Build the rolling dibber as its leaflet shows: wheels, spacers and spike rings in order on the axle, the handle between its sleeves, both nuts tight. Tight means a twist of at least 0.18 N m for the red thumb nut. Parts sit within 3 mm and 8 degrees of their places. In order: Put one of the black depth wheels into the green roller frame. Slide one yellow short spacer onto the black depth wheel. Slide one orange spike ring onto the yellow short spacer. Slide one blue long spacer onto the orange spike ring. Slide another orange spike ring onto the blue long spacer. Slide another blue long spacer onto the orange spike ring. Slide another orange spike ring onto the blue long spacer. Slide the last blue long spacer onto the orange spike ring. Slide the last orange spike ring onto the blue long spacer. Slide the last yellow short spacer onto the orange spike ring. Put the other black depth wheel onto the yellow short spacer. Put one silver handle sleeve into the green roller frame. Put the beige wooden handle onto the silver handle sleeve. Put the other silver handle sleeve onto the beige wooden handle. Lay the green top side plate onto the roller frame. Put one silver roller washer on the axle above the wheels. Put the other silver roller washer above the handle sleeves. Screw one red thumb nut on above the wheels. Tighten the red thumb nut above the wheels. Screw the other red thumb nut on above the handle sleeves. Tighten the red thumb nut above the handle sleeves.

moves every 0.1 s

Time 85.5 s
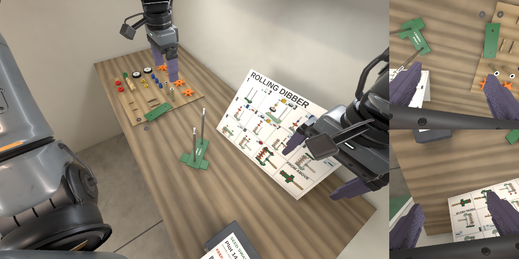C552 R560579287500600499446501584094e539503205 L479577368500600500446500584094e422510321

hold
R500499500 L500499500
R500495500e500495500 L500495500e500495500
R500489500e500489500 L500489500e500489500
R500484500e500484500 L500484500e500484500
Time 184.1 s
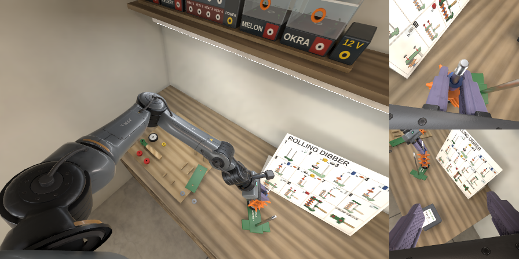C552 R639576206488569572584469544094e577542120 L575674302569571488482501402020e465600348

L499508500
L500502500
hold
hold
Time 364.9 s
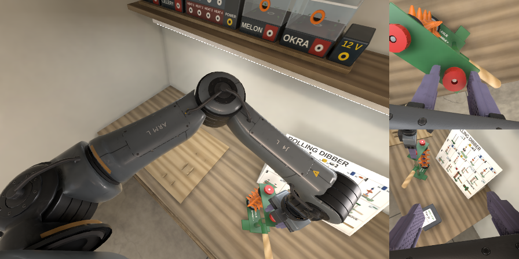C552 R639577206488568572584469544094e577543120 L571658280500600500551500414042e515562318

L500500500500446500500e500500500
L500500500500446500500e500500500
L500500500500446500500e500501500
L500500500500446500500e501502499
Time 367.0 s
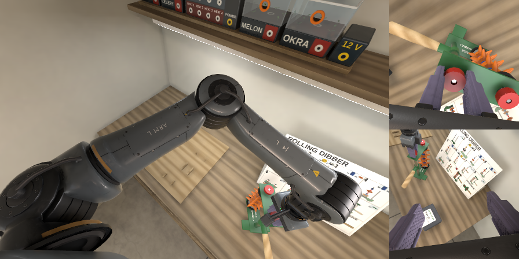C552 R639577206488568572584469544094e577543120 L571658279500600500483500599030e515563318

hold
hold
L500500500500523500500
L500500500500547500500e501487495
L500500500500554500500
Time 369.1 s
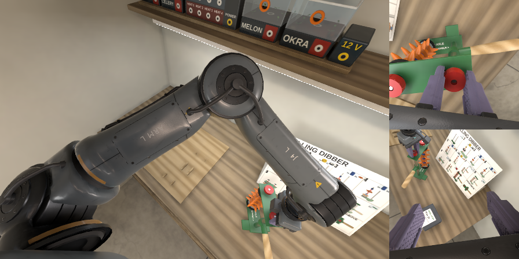C552 R639577206488568572584469544094e577543120 L572658280500600500455500411030e516547309

L500499501500554500500e499498500
L500500501500554500500e500500500
L500500501500554500500e500499500
L500500501500555500500e499499501
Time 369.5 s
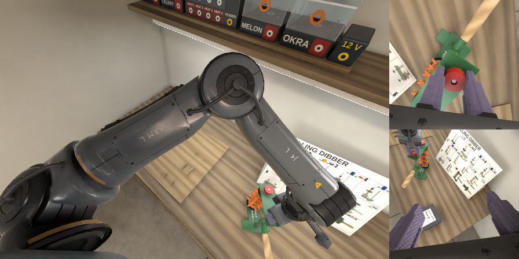C552 R639577206488569572584469544094e577543120 L572658279500600500404500473030e516547309

L500500501500555500500e499501502
L500499501500554500500
L500499501500550500514
L500499501500531500512
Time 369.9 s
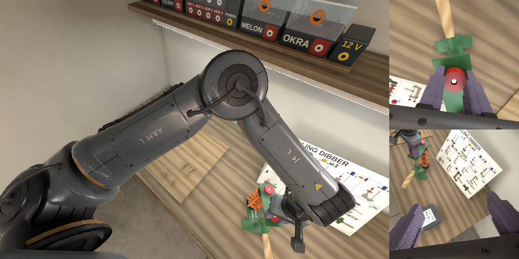C552 R639577206488569572584469544094e577543120 L572658279500600500412500547030e517544307

L500499501500511499500
hold
hold
hold
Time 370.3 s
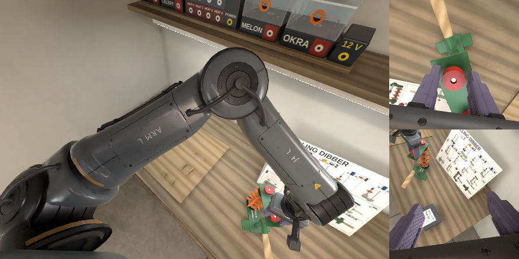C552 R639577206488568572584469544094e577543120 L572658279501600500414501551042e516543306

hold
hold
L500501500500477501500
L499501500500453501500
L500500499500446500500
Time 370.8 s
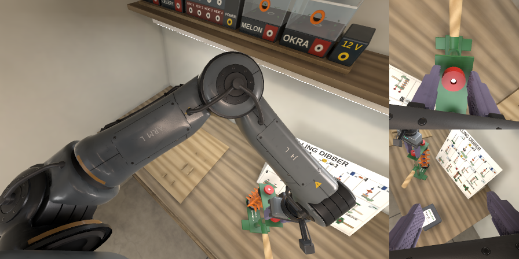C552 R639577206488569572584469544094e577543120 L572658279500600500402500518042e516547309

L500500499500446500500
L500500500500446500500
L500500500500446500500
L500500500500446500500
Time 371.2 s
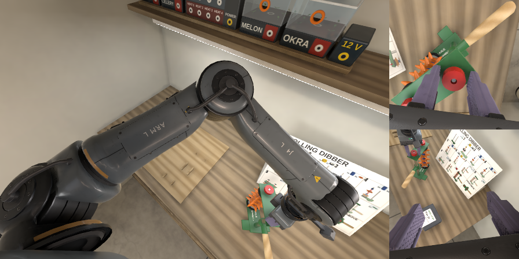C552 R639577206488568572584469544094e577543120 L572658280500600500420500439042e516554314

L500500500501446500500
L500500500501446500500
L500500500500446500500
L500500500500446500500
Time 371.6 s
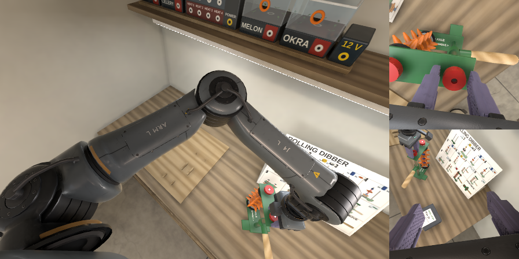C552 R639577206488568572584469544094e577543120 L572658280500600500501500400042e515561317

L500500500500446500500e500504501
L500500500500446500500e500500500
L501500500500446500500e500500500
L500501500500446500500e500500500
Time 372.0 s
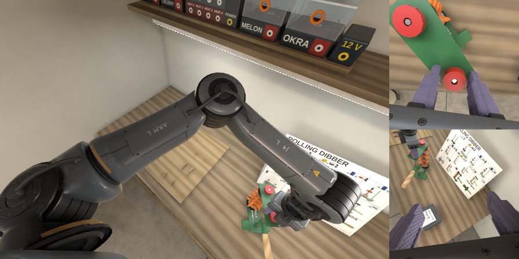C552 R639577206488568572584469544094e577543120 L571658280500600500568500426042e515562318

L500500500500446500500e501498498
L500500500500445500500e500500500
L500500499500445500500e500500500
L500500499500446500500e501498498
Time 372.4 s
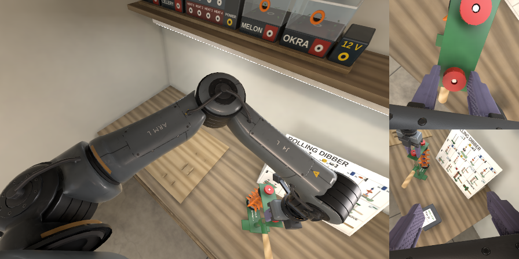C552 R639577206488568572584469544094e577543120 L571658280500600500599500511042e515562318

L500500500500446500500e500500500
L500500500500446500500e500501500
L500500500500446500500e500501500
L500500500500446500500e500500500
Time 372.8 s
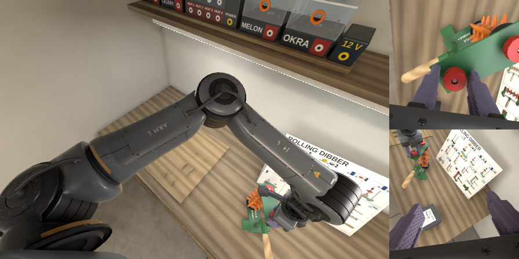C552 R639577206488568572584469544094e577543120 L571658279500600500559500581042e515562318

L500500501500446500500e500500500
L499501501500446500500e500500500
L500500500500449500500e500500500
L500500500500469500500
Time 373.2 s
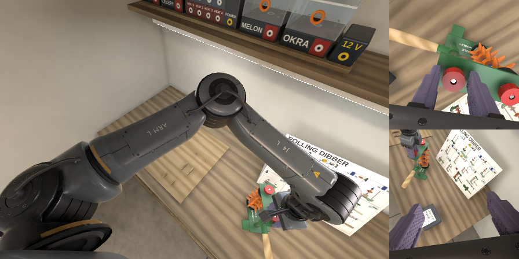C552 R639577206488568572584469544094e577543120 L571658279500600500487500599042e515562318

L500500499499490500500
hold
L500500500500500500476
hold
hold
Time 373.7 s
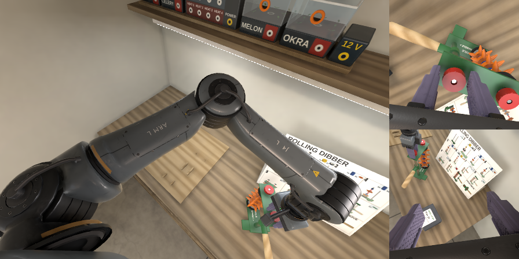C552 R639577206488568572584469544094e577543120 L571658279500600500483500599042e515563318

hold
hold
hold
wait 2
L500500500500523500500
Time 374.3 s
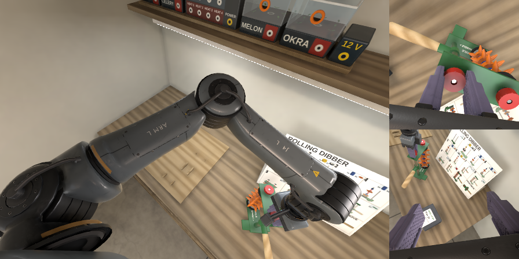C552 R639577206488568572584469544094e577543120 L571658279500600500483500599030e515563318

L500500500500546500500
L500500500500553500500e501484494
L500500500500554500500
L500500500500555500500
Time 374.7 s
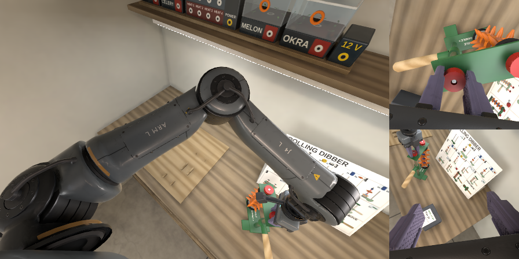C552 R639577206488568572584469544094e577543120 L571658279500600500556500583030e515557316

L500500499500554500500e501484491
L500500499500554500500
L500500499500555500500
L500500499500554500500e501484489
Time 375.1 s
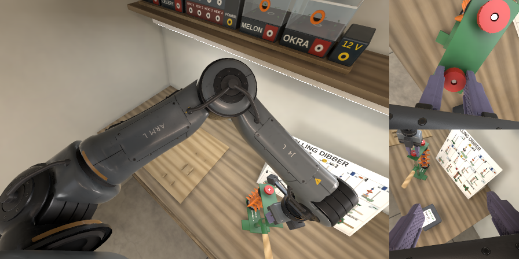C552 R639577206488568572584469544094e577543120 L571658280500600500599501514030e516551312

L500500499500554500500
L500500499500554500500e500493495
L500500499500554500500e500501501
L500500500500554500500e500499500
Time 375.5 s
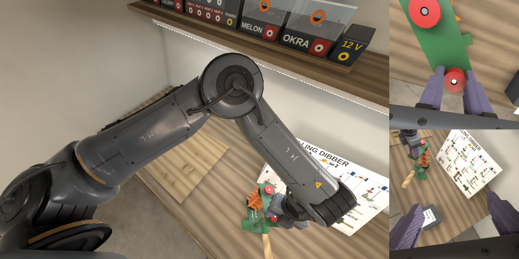C552 R639577206488568572584469544094e577543120 L571658280499600500578501437030e516547309

L500500500500555500500e500498499
L500500500500555500500e499501502
L499499499500554500500e499502503
L499500499500554500500
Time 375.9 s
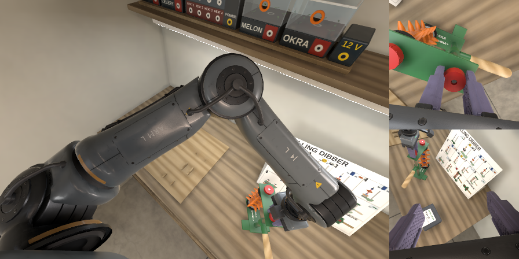C552 R639577206488568572584469544094e577543120 L572658280500600500505501400030e516547309

L499500500500554500500e500498499
L499500500500554500500e499502503
L500500500500554500500e500500500
L500500500500555500500e500500500
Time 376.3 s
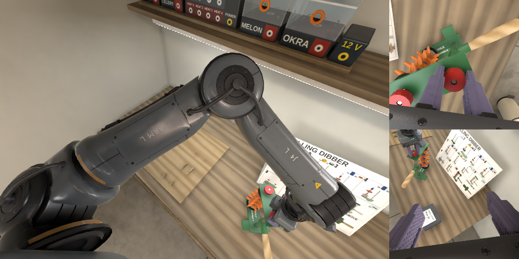C552 R639577206488568572584469544094e577543120 L572658280500600501430501429030e516547309

L500500501500554500500e500501501
L500500501500554500500e500500500
L500500501500554500500e500500500
L500500501500554500500
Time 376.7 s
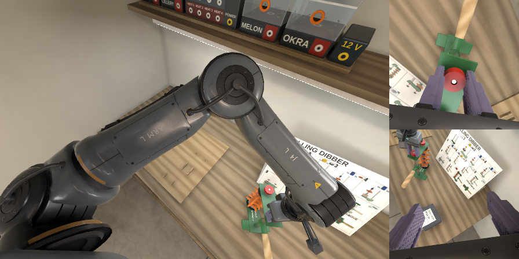C552 R639577206488569572584469544094e577543120 L572658279501600500400501504030e516547309

L501500501500550500515
L501500501500531500512
L501500501500511500500
hold
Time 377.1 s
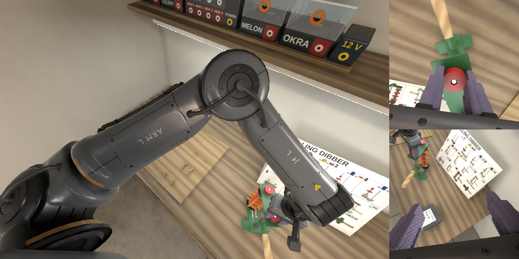C552 R639577206488569572584469544094e577543120 L572658279500600500414500550030e517544306

hold
hold
hold
hold
L500500500500477500500
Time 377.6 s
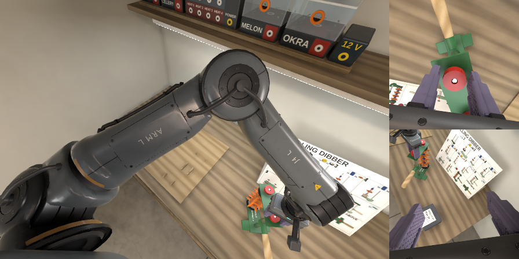C552 R639577206488568572584469544094e577543120 L572658279500600500414500551042e517544306

L500500500500454500500
L500500500500446500500
L500500500500446500500
L500500500500446500500
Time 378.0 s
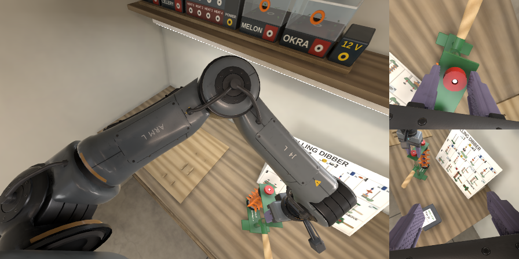C552 R639577206488568572584469544094e577543120 L572658279500600500403500477042e516550311

L500500500500446500500
L500500500500446500500
L499500500500446500500
L499500500500446500500
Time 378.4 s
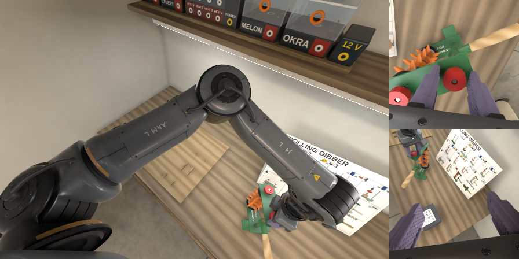C552 R639577206488568572584469544094e577543120 L572658280500600500451500413042e515557316

L500500500500446500500
L501500500500446500500e500511503
L500500500500446500500e500505501
L500500500500446500500e500504501
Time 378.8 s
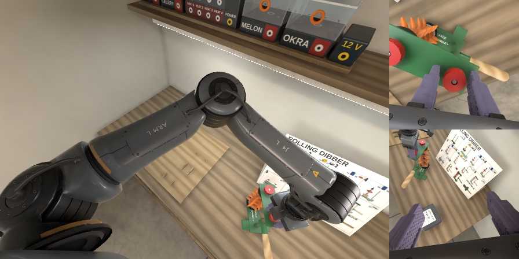C552 R639577206488568572584469544094e577543120 L572658280500600500532500405042e515562318

L500500500500446501500e501501499
L500500500500446500500e500500500
L499500500500446500500e500497499
L499501500500445500500
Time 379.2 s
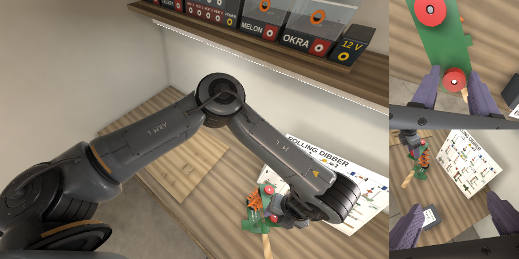C552 R639577206488568572584469544094e577543120 L571658280500600500592500460042e515562318

L501500500500445500500e500500500
L500500500500446500500e501497498
L500499500500447500500e501497498
L500501500500446500500e499502502
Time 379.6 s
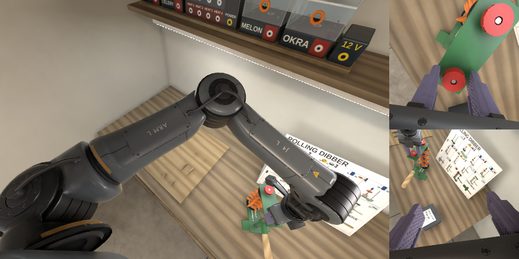C552 R639577206488568572584469544094e577543120 L571658280500600500591500540042e515562318

L500501500500445500500e500501500
L500500500500446500500e500501500
L501499500500446500500e500500500
L500500500499446500500e499502502
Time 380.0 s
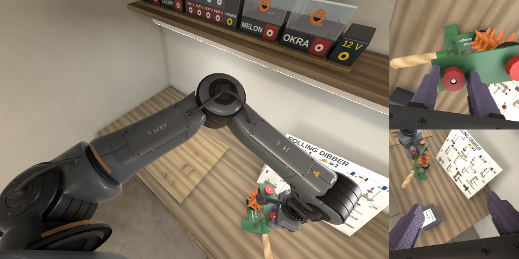C552 R639577206488568572584469544094e577543120 L571658279500600500531500595042e515563318

L500500500500450500500e500499500
L500500500500469500500
L500500500500489500500
hold
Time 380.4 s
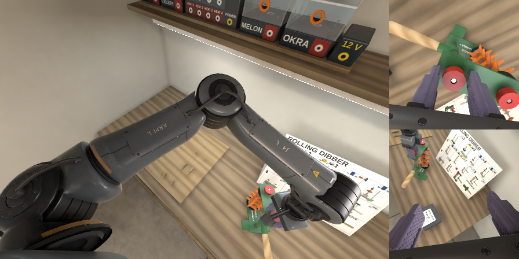C552 R639577206488568572584469544094e577543120 L571658279500600500483500599042e515563318

L500500500500500500476
hold
hold
hold
